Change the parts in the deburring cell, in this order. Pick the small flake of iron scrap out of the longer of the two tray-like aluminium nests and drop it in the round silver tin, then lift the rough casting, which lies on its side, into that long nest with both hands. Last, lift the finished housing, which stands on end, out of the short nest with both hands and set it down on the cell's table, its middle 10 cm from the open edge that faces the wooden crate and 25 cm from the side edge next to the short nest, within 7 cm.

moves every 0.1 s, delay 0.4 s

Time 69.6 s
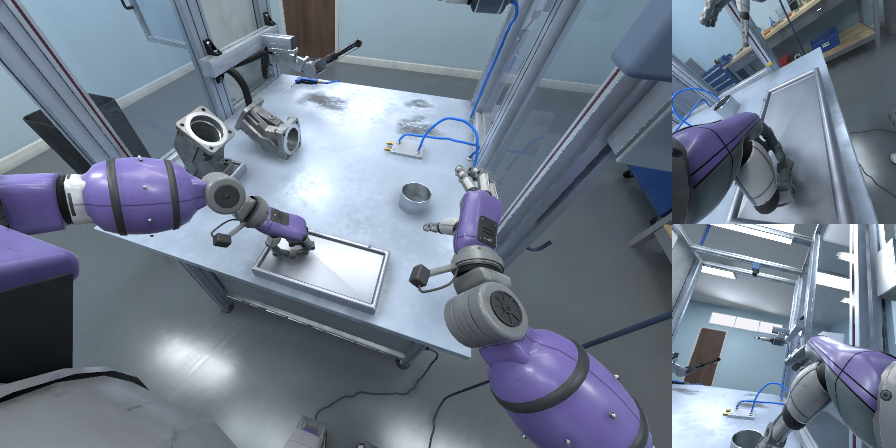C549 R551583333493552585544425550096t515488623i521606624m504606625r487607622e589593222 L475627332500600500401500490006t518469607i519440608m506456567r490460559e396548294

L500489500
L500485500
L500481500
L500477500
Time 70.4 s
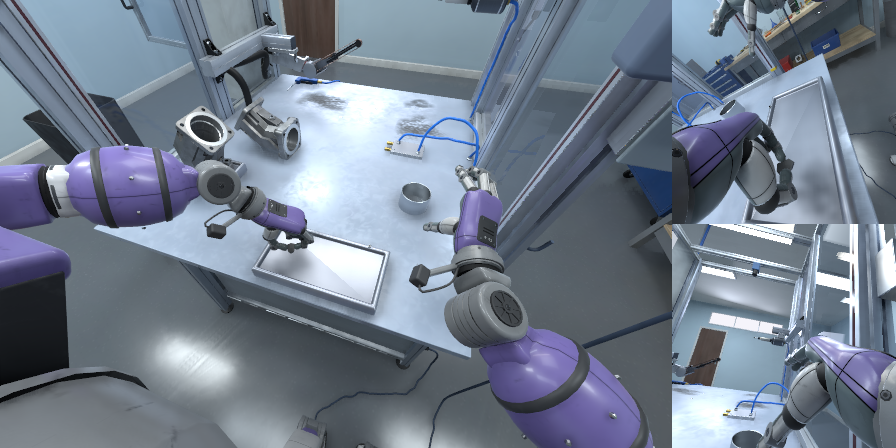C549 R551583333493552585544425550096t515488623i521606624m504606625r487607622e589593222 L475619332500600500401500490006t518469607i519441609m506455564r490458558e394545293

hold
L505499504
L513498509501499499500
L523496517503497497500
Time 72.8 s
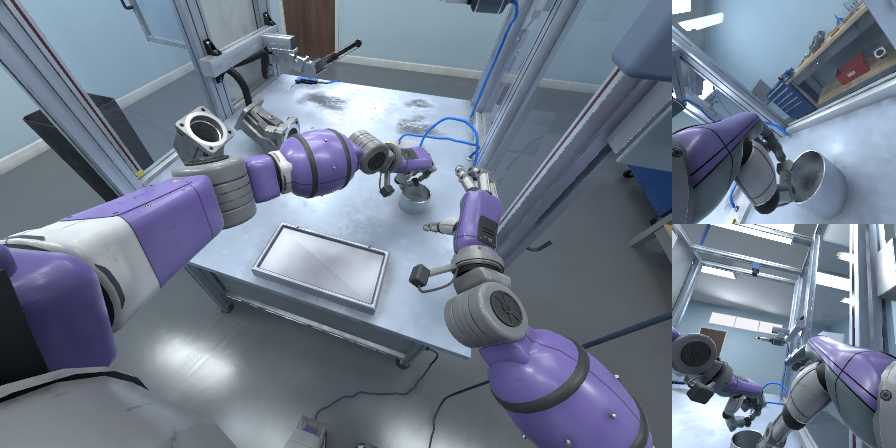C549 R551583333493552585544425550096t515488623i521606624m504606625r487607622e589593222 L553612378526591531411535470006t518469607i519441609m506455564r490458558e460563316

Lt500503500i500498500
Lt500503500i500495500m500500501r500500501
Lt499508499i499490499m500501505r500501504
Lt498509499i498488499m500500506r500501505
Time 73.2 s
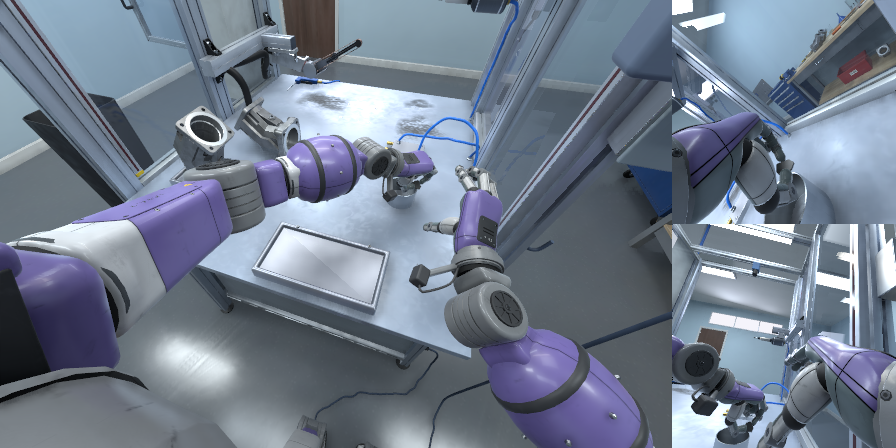C549 R551583333493552585544425550096t515488623i521606624m504606625r487607622e589593222 L554614379526591532411536470006t518469607i518440608m506455564r490458558e461563316

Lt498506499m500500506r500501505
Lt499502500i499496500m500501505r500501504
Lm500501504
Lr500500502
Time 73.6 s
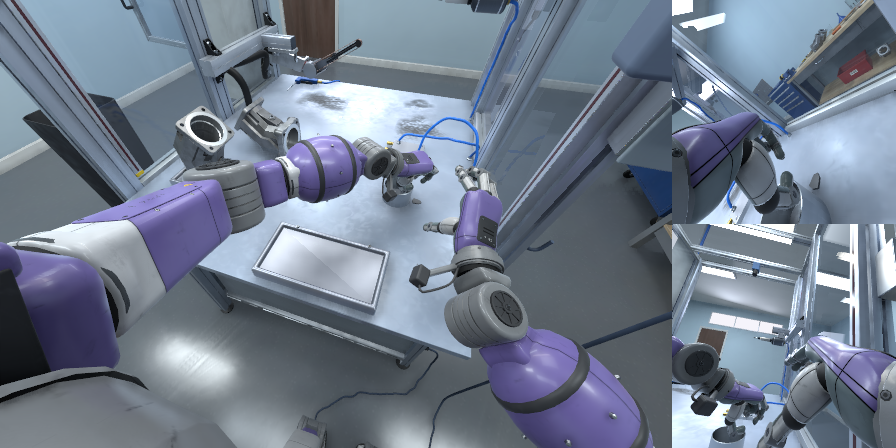C549 R551583333493552585544425550096t515488623i521606624m504606625r487607622e589593222 L554614379526591532411536470013t518474607i518435608m506455566r490458559e461563316

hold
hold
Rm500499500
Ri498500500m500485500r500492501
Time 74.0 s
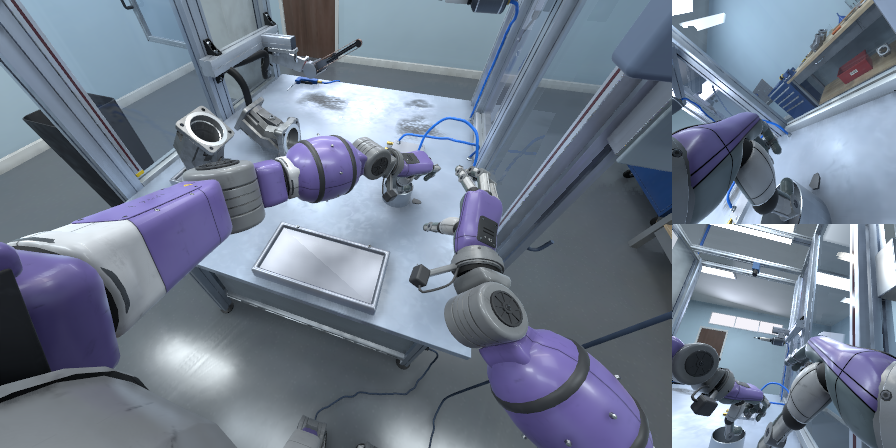C549 R551583333493552585544425550096t515488623i521606624m504606625r487607622e589593222 L554614379526591532411536470023t516479607i517427608m506457574r490460565e461563316

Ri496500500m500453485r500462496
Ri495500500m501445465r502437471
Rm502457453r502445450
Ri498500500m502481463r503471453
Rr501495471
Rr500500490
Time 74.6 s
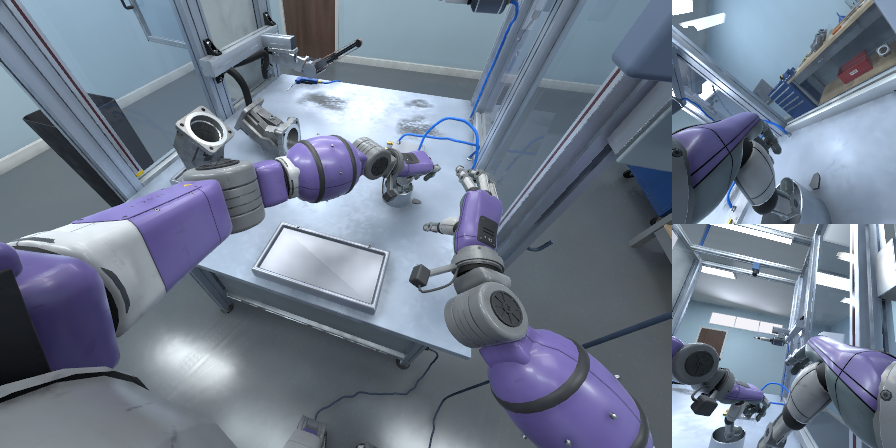C549 R551583333493552585544425550094t515488623i519606624m504587624r487594623e589593222 L554614379526591532411536470023t516479607i517427608m506457574r490460566e461563316

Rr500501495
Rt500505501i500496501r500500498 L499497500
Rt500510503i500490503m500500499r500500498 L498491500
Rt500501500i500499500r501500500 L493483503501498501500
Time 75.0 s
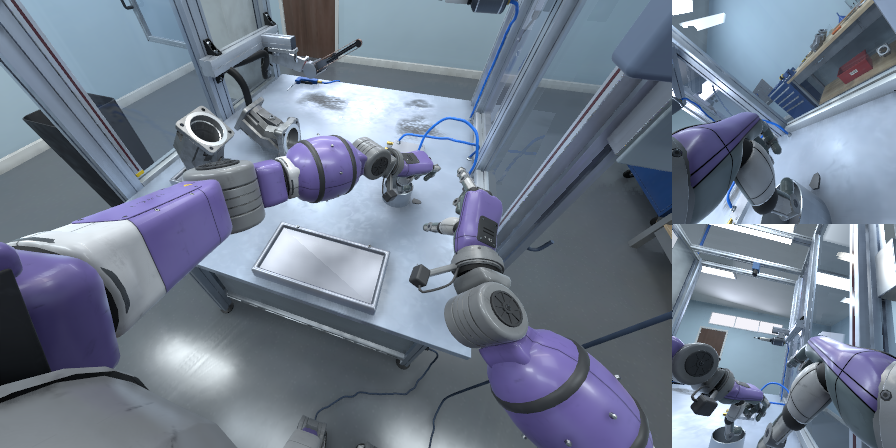C549 R551583333493552585544425550072t515488623i516605624m506544576r490540571e589593222 L554614379526591532411536470023t516479607i517427608m506457574r490460566e461563316

Rt500503500i499497500r500500501 L485478507502496503500
Rt500506500i500493500r500500501 L474476514502494504500
Rt500511500i500492499m500500501 L465477520503491505500
R500500502499500499500t500511496i500494499 L458478525504489507500
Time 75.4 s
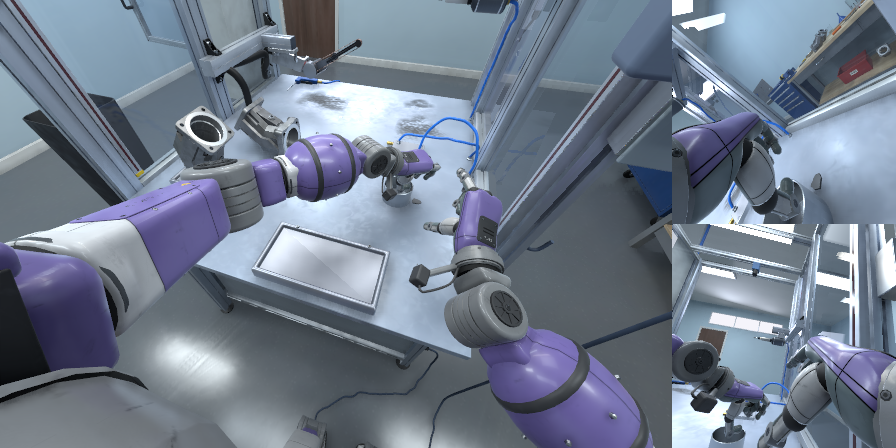C549 R551583333493552585544425550066t515492624i516601625m506543574r490540566e589593222 L554612379526591532411536470023t516479607i517427608m506457574r490460566e460563316

R499500504497501498500t500510491i500493491 L454480529505488508500e479485504
R498499509493502497500t500511484i500489484 L451482533505487509500
R497499513489503495500t501513493i500489495m500500499r500500499 L452484533505487509500
R495499518486504494500t500513498i501487497m500500497r500500497 L453486533505487508500
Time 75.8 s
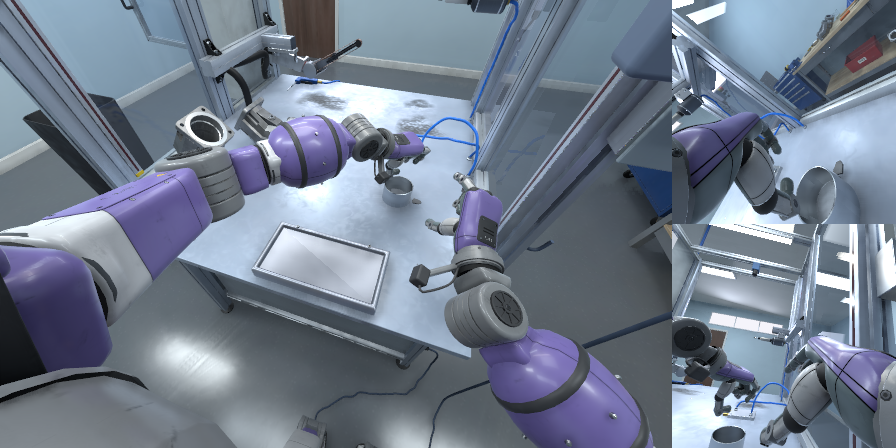C549 R551583333493552585544425550054t515499625i515592626m506543574r490540567e589593222 L543603385518591538413532464023t516479607i517427608m506457574r490460566e451559318

R494499522484504492500t500503494i500500495m500501500r500500499 L454485532505487508500
R493499523482504491500t500498493i501498490m500500501r500500501 L453485531505487509500
R493499524481505491500t500499496i500502496e484488548 L453484531505487509500
R493499523483505492500t500506499i501493497m500500498r500500499e483486545 L453484532505487508500
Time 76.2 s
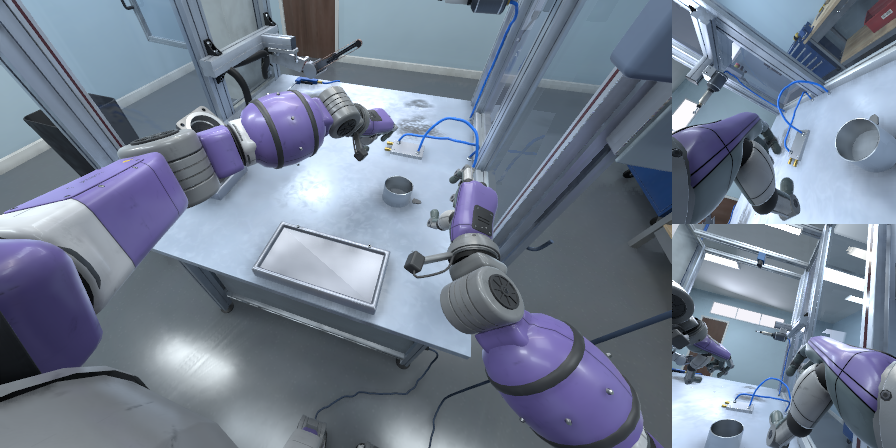C549 R550583337498560580542428555032t516514612i515580614m506543575r490540566e588592228 L522595398499589546417525450023t516479607i517427608m506457574r490460566e444554319

R493499520485504493500t500502499i500498499m500500499r500501500 L452484532505487508500
R495499515488503495500t501506497i501493496r500500499 L452484531506487509500
R497499510492502496500t501498499i500502500m500500501r500500501 L452484531506487509500
R498500506495501498500m500500501 L455485530505488508500e513486505
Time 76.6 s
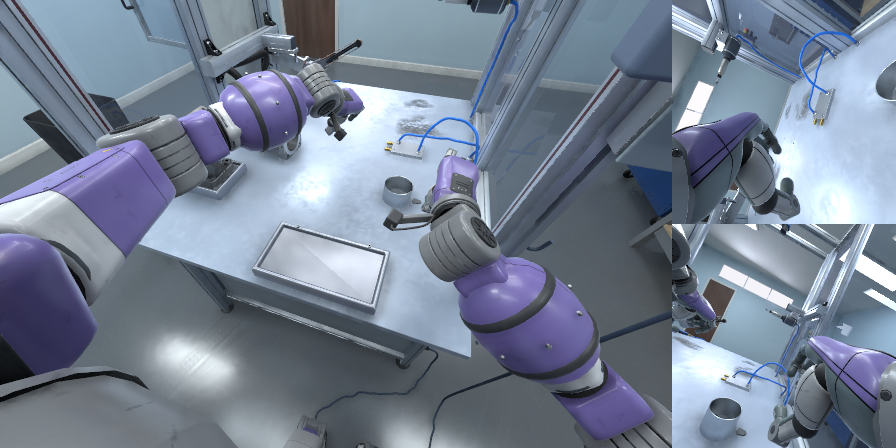C549 R548583345511578562538439570027t516518607i516576609m506544574r490540566e582589247 L501588412479584550425519436023t516479607i517427608m506457574r490460566e441550320

L460486527505489508500e518485505
L469489521504492506500e519489504
L479492514503494504500e517493503
L489496508e511496502
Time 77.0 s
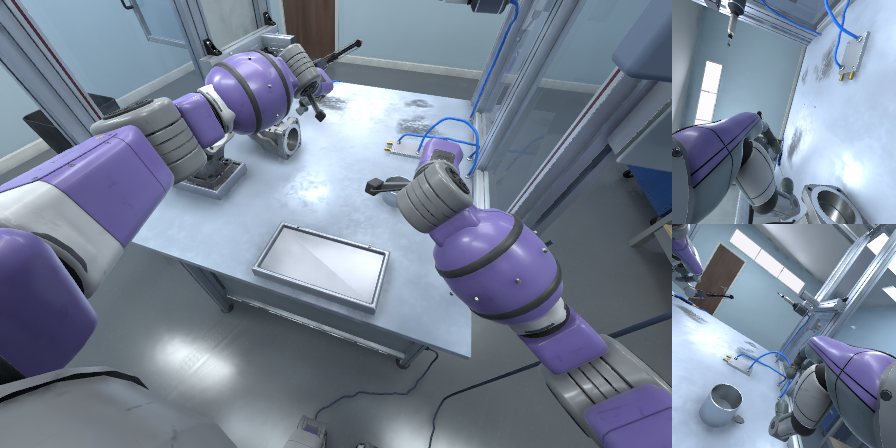C549 R546584352520586547536449578019t516523606i517570607m506544573r490540565e576585260 L480581425460577550437516424023t516479607i517427608m506457574r490460566e442545321

L496499504501499501500e505498501
Le502500501
hold
hold
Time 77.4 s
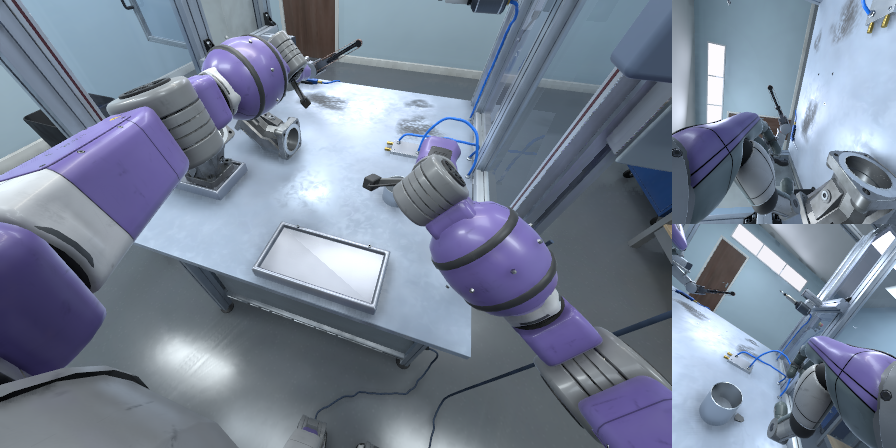C549 R546584352521587545536450579023t517520606i517573608m506544574r490540566e575584261 L465576435447570548446515418023t516479607i517427608m506457574r490460566e450540323

Re493506498
Re479516493
Re467522488
Re462521487
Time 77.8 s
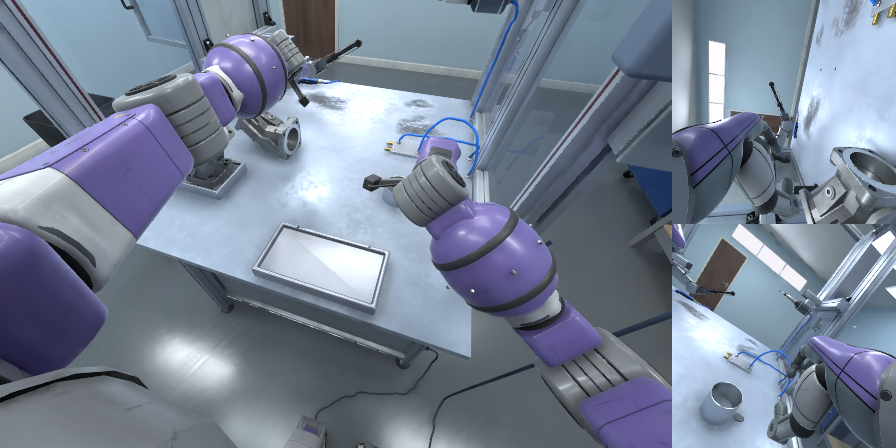C549 R546584352521587545536450579023t517520606i517573608m506544574r490540566e575584261 L464576436446569548446515417023t516479607i517427608m506457574r490460566e451540323

R500500500e459519488
Re457516488
Re458512489
Re472506493 L500498500
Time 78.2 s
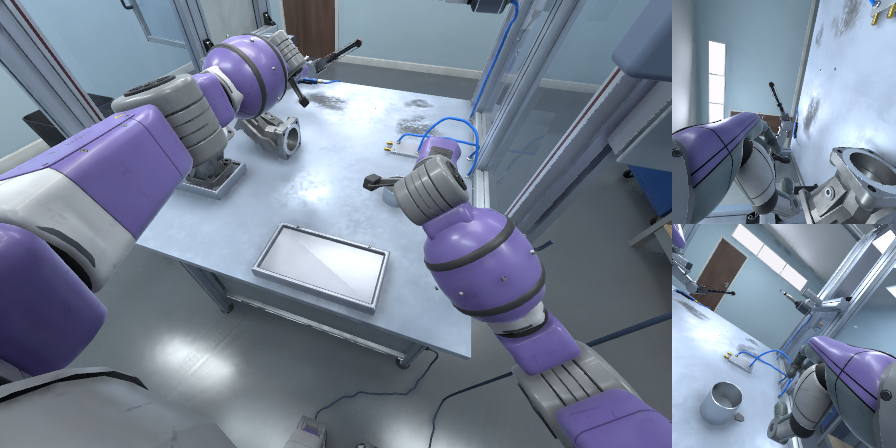C549 R546583352521587545536451579023t517520606i517573608m506544574r490540566e567590258 L464576436446569548446515417023t516479607i517427608m506457574r490460566e451540323

R500501500500501499500
R501500500
hold
hold
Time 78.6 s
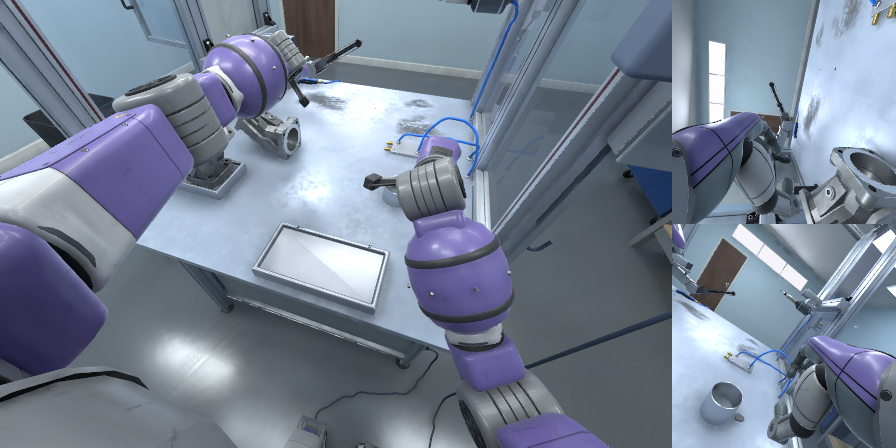C549 R546583352520587545536451579023t517520606i517573608m506544574r490540566e550596253 L464576436446569548446516417023t516479607i517427608m506457574r490460566e451540323

R500503500 L500503500
R501512500499500501500e517505503 L500514500498500501500e496515503
R501522500498500501500e531512508 L501527500e488532507
R501530500e536519511 L500535500498500501500e482544509
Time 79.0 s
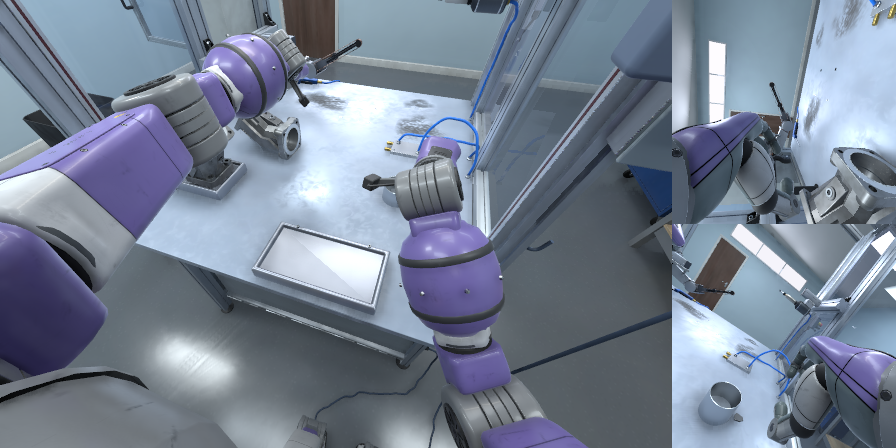C549 R546583352522587545537450579023t517520606i517573608m506544574r490540566e547597253 L464576436446569548446516417023t516479607i517427608m506457574r490460566e450540323

R499527500e534519512 L499528501e483545508
R499521500e527519513 L498521500e486540506
R500518500e522518514 L499517500e489536506
R500516500e520517514 L500513501e492534505
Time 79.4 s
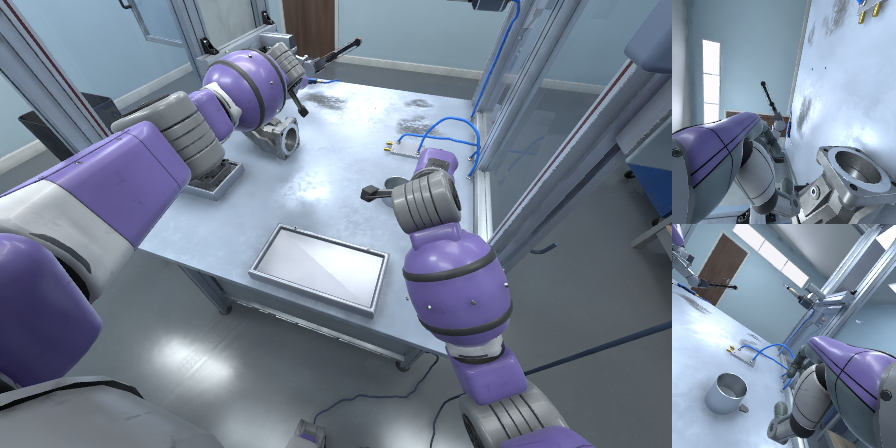C549 R545588348521588543537453580023t517520606i517573608m506544574r490540566e552596249 L463582431446570546446513417023t516479607i517427608m506457574r490460566e448543320

R501517500e514520513 L500515500e494535505
R501514500501500500500e506523510 L499512500502499500500e496535504
R499512500e501524509 L500509500e498534503
R500506501501500499500e499520510 L500503500e501528503
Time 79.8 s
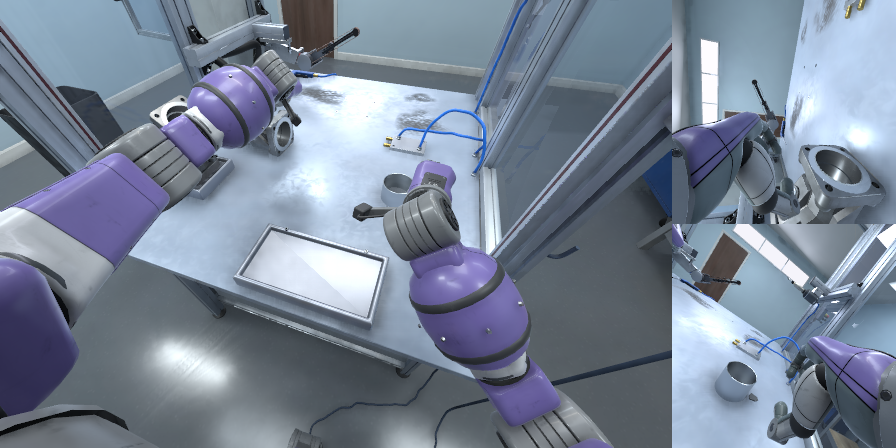C549 R542588340521588543537452579023t517520606i517573608m506544574r490540566e561594246 L460581423446570546446513417023t516479607i517427608m506457574r490460566e438551315

R500498501 L501497501501500500500e503515502
L500497501e502505500
L500499500
R500503500500500500500
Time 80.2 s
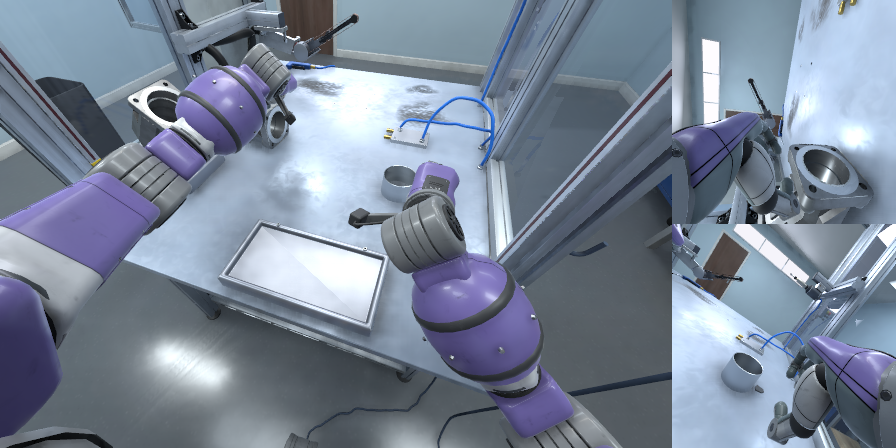C549 R540584334521587544537451579023t517520606i517573608m506544574r490540566e563593245 L458576418446570547446514417023t516479607i517427608m506457574r490460566e435556311

hold
R501500501499500500500
R502495502497501501500
R503488504494503502500
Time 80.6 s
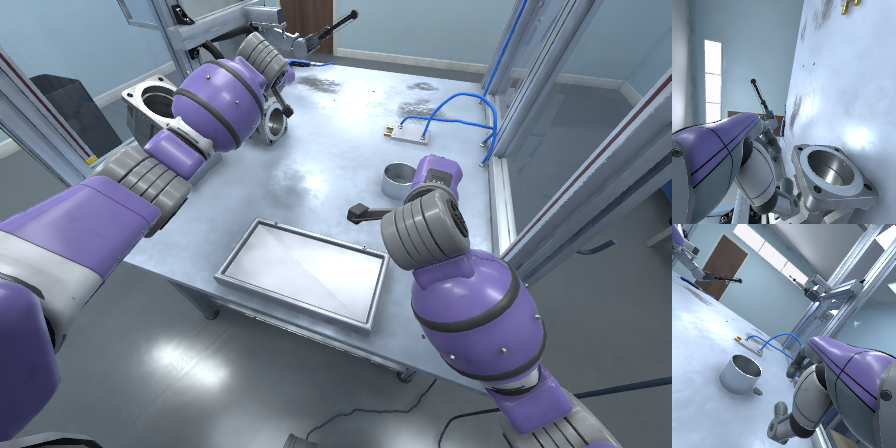C549 R540581334522587545537450579023t517520606i517573608m506544574r490540566e562594247 L458572417446569548446515417023t516479607i517427608m506457574r490460566e435558311

R504481507490504503500
R505476510486505504500
R506474513484506505500e487467542
R506478515485505505500e496464538 L500501500
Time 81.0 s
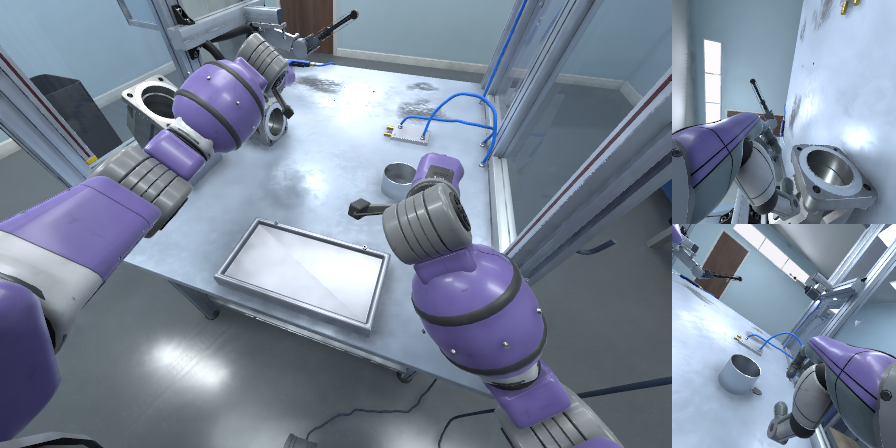C549 R540579334521588542538453580023t517520606i517573608m506544574r490540566e562593248 L458573417446569548446515417023t516479607i517427608m506457574r490460566e435558311

R507490517489503505500e506472525
R509505519494500504500e513483512
R510519521498498502500e515496499
R511528522502496501500e512506491
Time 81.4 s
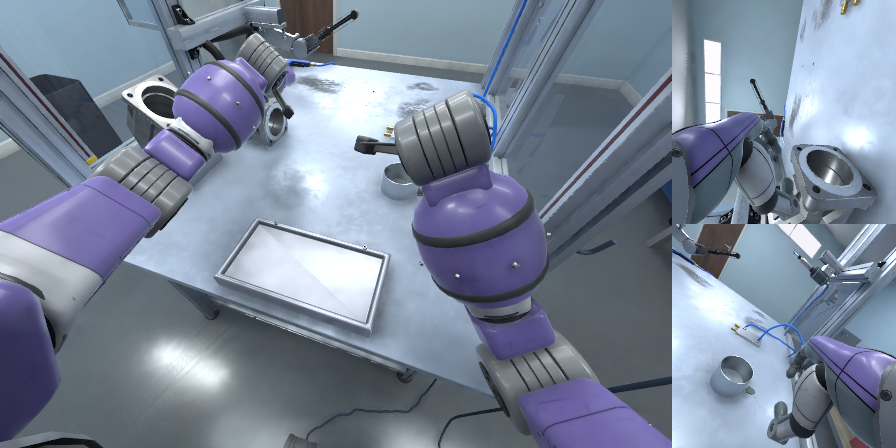C549 R542570338518596522547472584023t517520606i517573608m506544574r490540566e557584262 L458573417446569548446515417023t516479607i517427608m506457574r490460566e435558311

R509533522503495502500e509510488
R509533522504495502500e514506490
R508529520504496501500e515503492
R508524516503497501500e510503494
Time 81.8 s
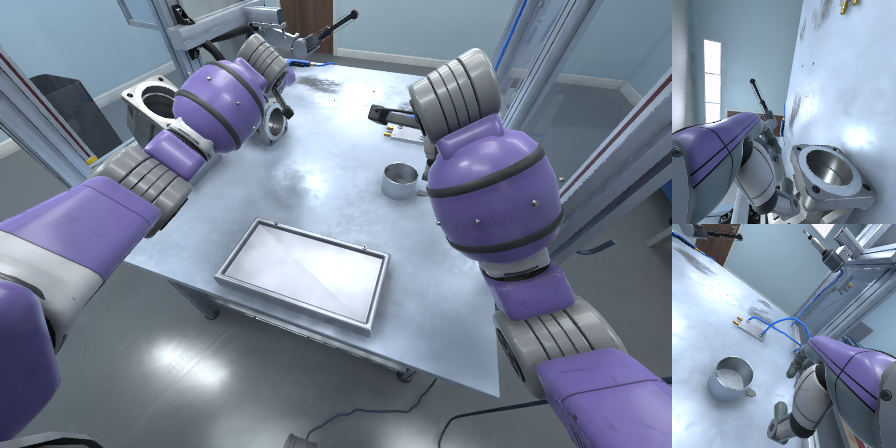C549 R546573346514598514547481586023t517520606i517573608m506544574r490540566e560576269 L458573417446569548446515417023t516479607i517427608m506457574r490460566e435558311

R505517511502498501500
R502510506502498501500
R501505503
hold
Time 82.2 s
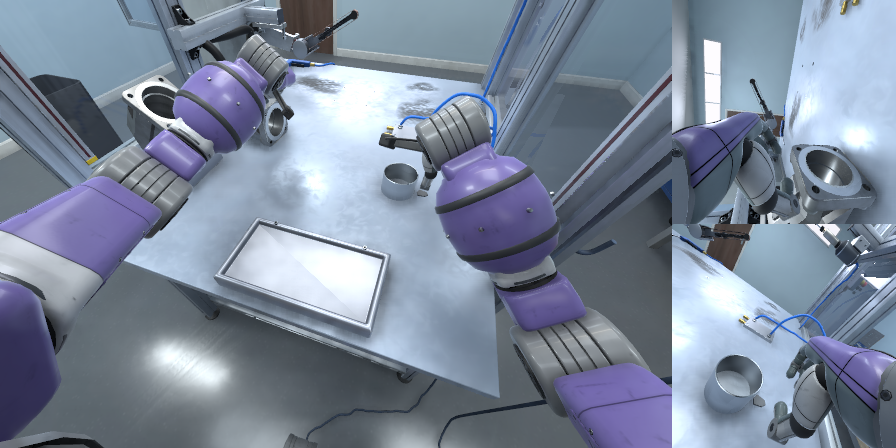C549 R550586355511598518543479588023t517520606i517573608m506544574r490540566e565578265 L458573417446569548446515417023t516479607i517427608m506457574r490460566e435558311

hold
hold
Re496502499
R500500500e484508498
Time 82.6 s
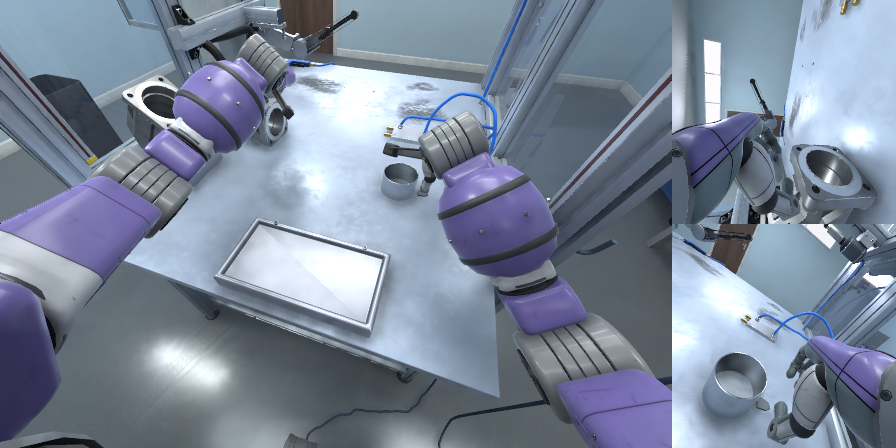C549 R551590358509597520541478588023t517520606i517573608m506544574r490540566e567579264 L458573417446569548446515417023t516479607i517427608m506457574r490460566e435558311

Re473513497
R499500500e468514496
Re467511497
R500500500e470508497
Re483504498
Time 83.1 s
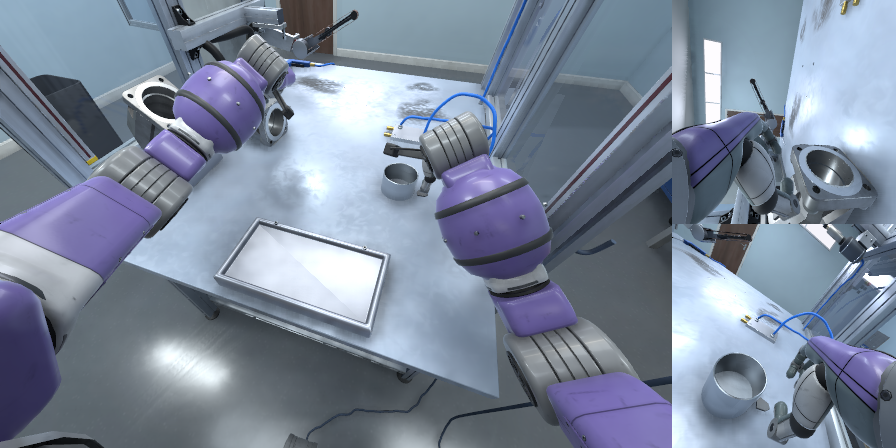C549 R551590358509597521541478589023t517520606i517573608m506544574r490540566e564580264 L458573417446569548446515417023t516479607i517427608m506457574r490460566e435558311

hold
hold
R501504501498500501500
R502509503495500502500e508495505
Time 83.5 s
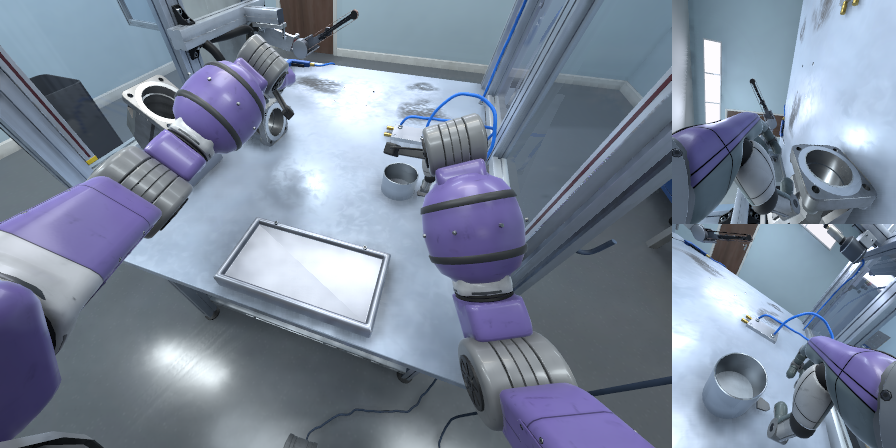C549 R551589358509597521541478589023t517520606i517573608m506544574r490540566e551585262 L458573417446569548446515417023t516479607i517427608m506457574r490460566e435558311

R502515507492499503500e513490509
R504520508490498504500e515486512
R504521508489498505500e514485511
R504520506491499504500e512486509
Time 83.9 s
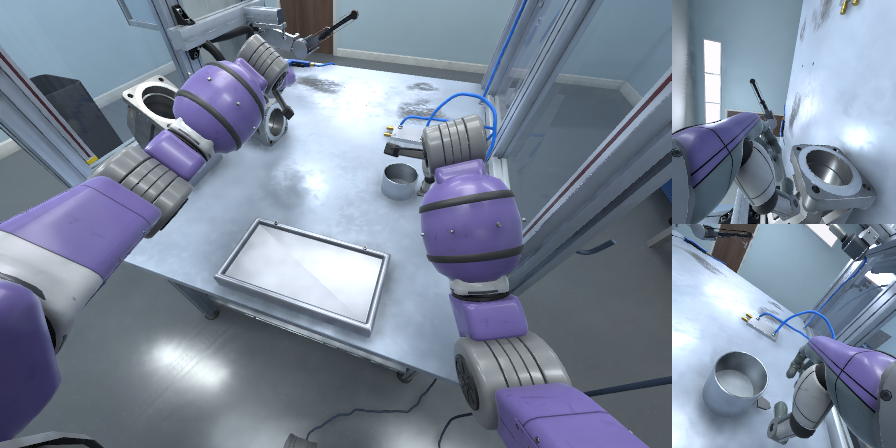C549 R551591358508598519541480589023t517520606i517573608m506544574r490540566e549585262 L458573417446569548446515417023t516479607i517427608m506457574r490460566e435558311

R502517504494499503500e509492505
R502514502e506497501
R501513501e504501499
R500510500500500500500
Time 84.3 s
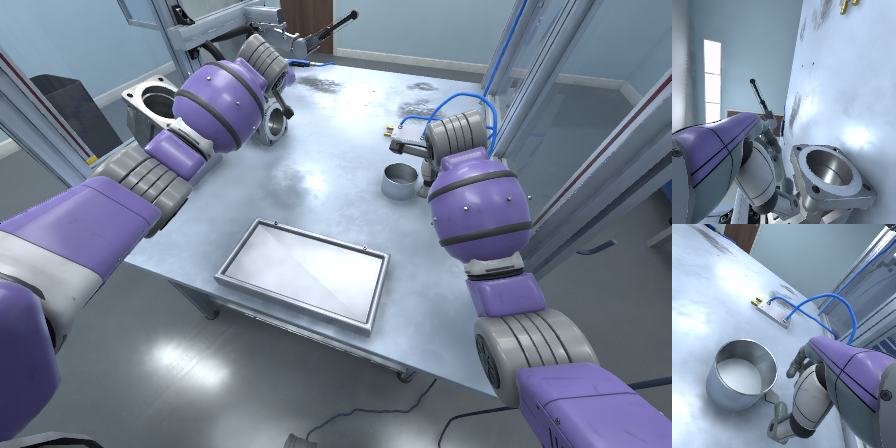C549 R552599361502600504540495592023t517520606i517573608m506544574r490540566e555580267 L458573417446569548446515417023t516479607i517427608m506457574r490460566e435558311

R500509500
R500505500
hold
R500501500
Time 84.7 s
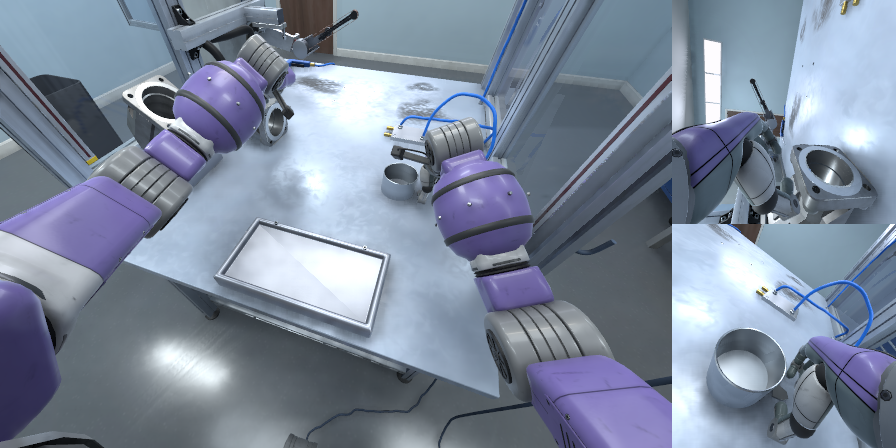C549 R552605362500600500539500592023t517520606i517573608m506544574r490540566e558577268 L458573417446569548446515417023t516479607i517427608m506457574r490460566e435558311

hold
hold
hold
hold
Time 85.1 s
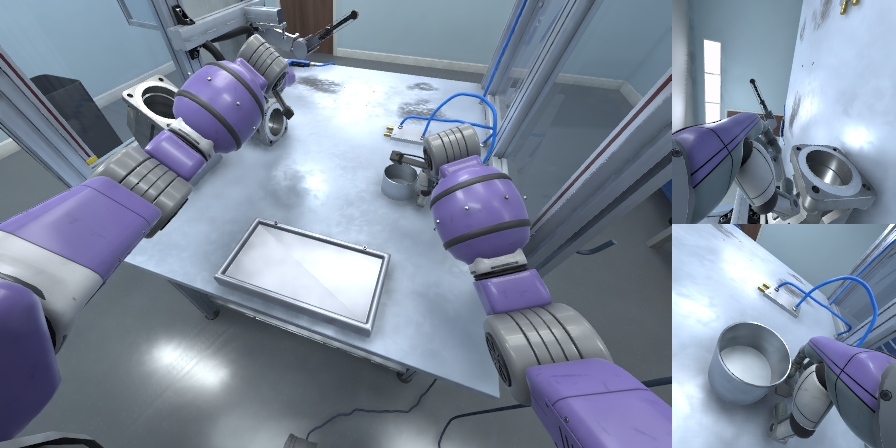C549 R553607362501600500539500592023t517520606i517573608m506544574r490540566e558578268 L458573417446569548446515417023t516479607i517427608m506457574r490460566e435558311

R500501500
R500502500
Rt500503500i500497500
Rt500505500i500495500
hold
Ri501495500
Rt501502500i501495500
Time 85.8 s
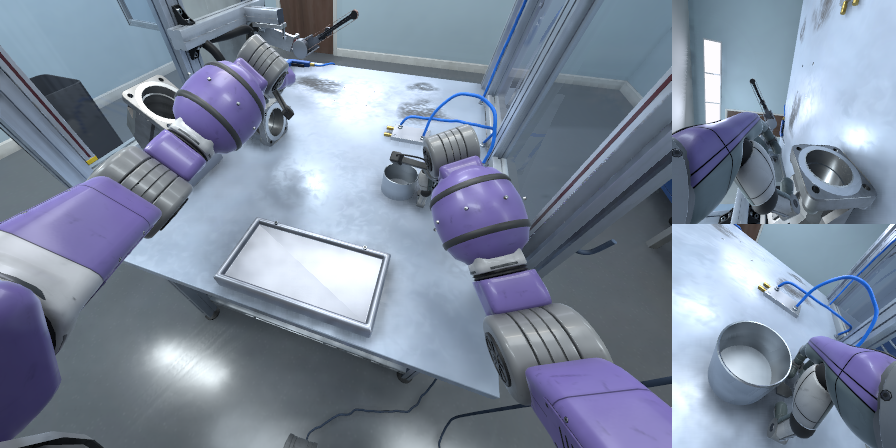C549 R553607362501600500539500592023t517521606i517573608m506544574r490540566e558578268 L458573417446569548446515417023t516479607i517427608m506457574r490460566e435558311

Ri501495500
Rt500502500i500495500
Rt500503500i500495500
Rt500504500i500495500
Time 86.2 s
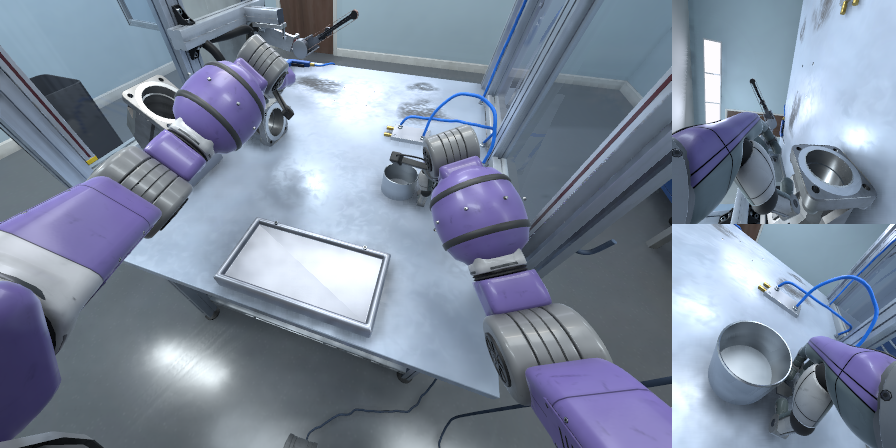C549 R553607362501600500539500592015t517525606i518566608m506544574r490540566e558578267 L458573417446569548446515417023t516479607i517427608m506457574r490460566e435558311

Rt500504500i500495500
R500501500t500504500i500495500
Rt500501500i500499500
Rt500501499i500498499m500500499r500500499
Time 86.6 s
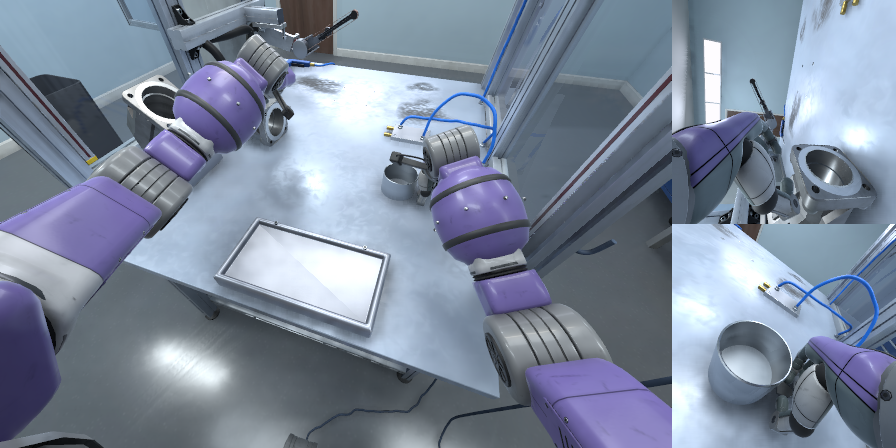C549 R553608362501600500539500592009t517529607i518561608m506544574r490540566e558578267 L458573417446569548446515417023t516479607i517427608m506457574r490460566e435558311

R500502500t501503498i501497498m500500497r500500497
hold
Rt500504498i501495498m500500497r500500497
Rm500500497r500500497
Rm500500497
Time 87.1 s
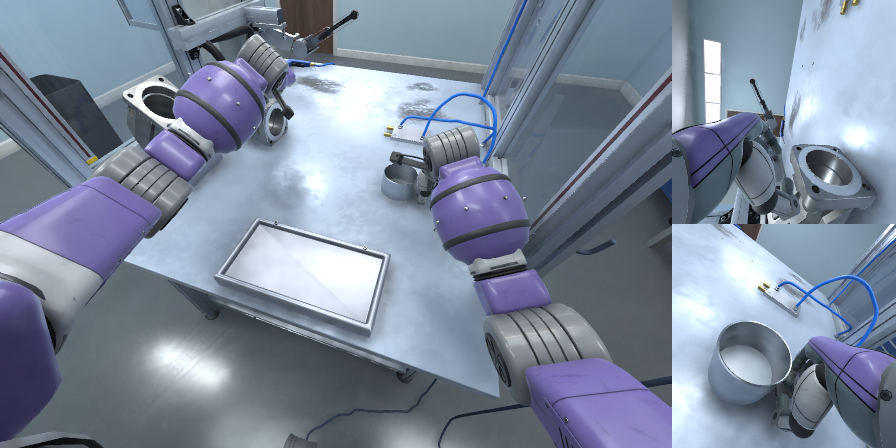C549 R553608362501600500539500592006t517530607i518559608m506544573r490540566e558578267 L458573417446569548446515417023t516479607i517427608m506457574r490460566e435558311

Rm500500497r500500497
R500501500
R500498500m500500497r500501498
R501494500
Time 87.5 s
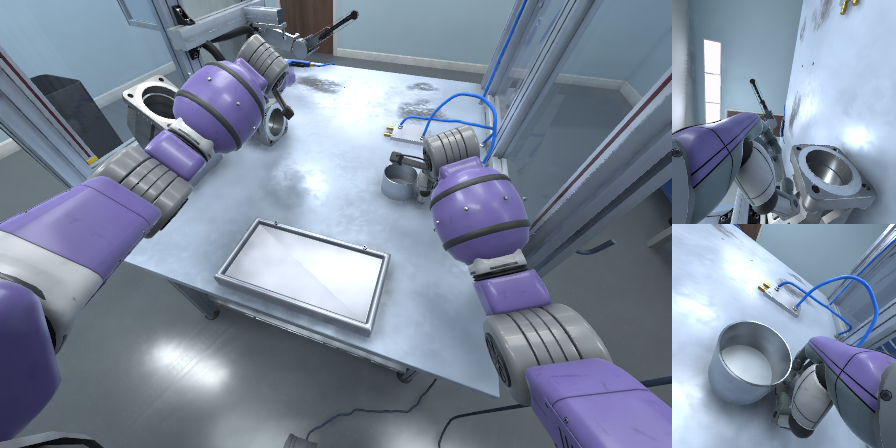C549 R553607362501600500539500592005t518532607i518559608m506544569r490540562e558578268 L458573417446569548446515417023t516479607i517427608m506457574r490460566e435558311

R500490500
R500487500m500501499r500501498e507494503
R500481500e511490505
R501477500e509489506
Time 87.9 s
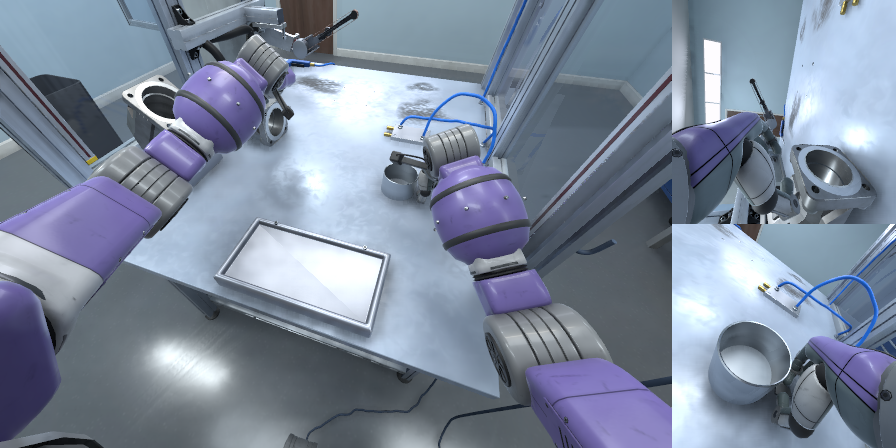C549 R552607361501600500539500592005t518532607i518559608m506544566r490541559e558578267 L458573417446569548446515417023t516479607i517427608m506457574r490460566e435558311

R500473501
R500471501
R500475500
R500482499
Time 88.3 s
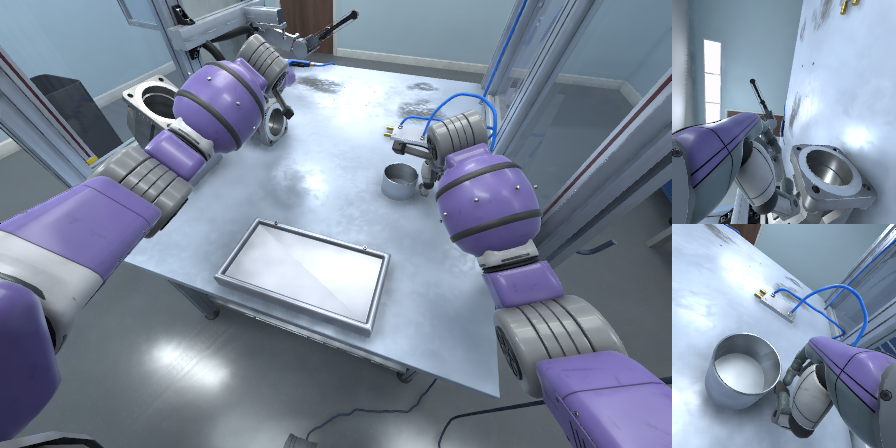C549 R553600361501600500539499592005t518532607i518559608m506545565r490542557e560576269 L458573417446569548446515417023t516479607i517427608m506457574r490460566e435558311

R500490500
hold
hold
R496500501501500500500
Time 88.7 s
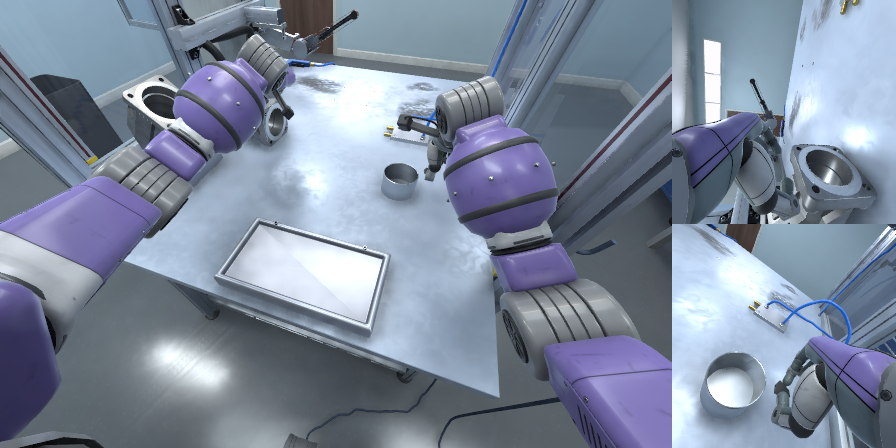C549 R553590362501600500539500592005t518532607i518559608m506545565r490542557e561571272 L458573417446569548446515417023t516479607i517427608m506457574r490460566e435558311

R490500503503501499500
R483501505506501498500
R479501506508501496500e495505498
R477502507509502496500e498502499
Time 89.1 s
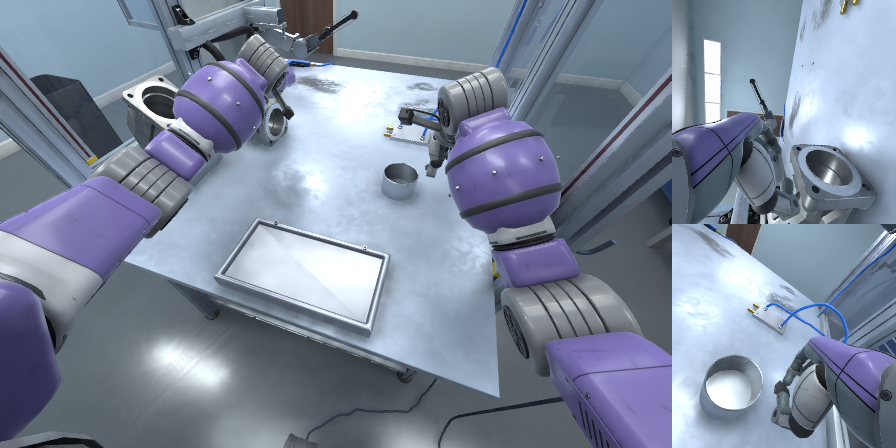C549 R553588362501600500539500592005t518532607i518559608m506545565r490542557e561570273 L458573417446569548446515417023t516479607i517427608m506457574r490460566e435558311

R477501507509502497500e499499501
R482501505507501498500t499501499i501494497e500498501
R488501503505500498500e501499501
R495500502
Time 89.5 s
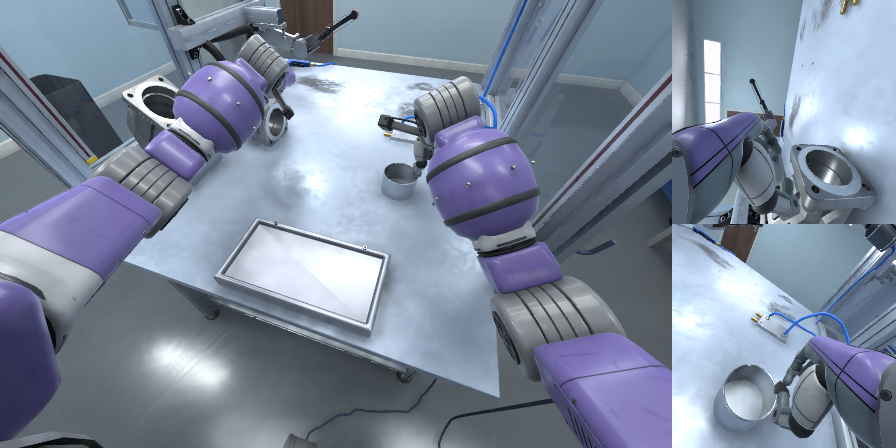C549 R545588364505599509541489591005t518532606i518559608m506545565r490542557e559572272 L458573417446569547446515417023t516479607i517427608m506457574r490460566e435558311

hold
hold
hold
Ri501496498
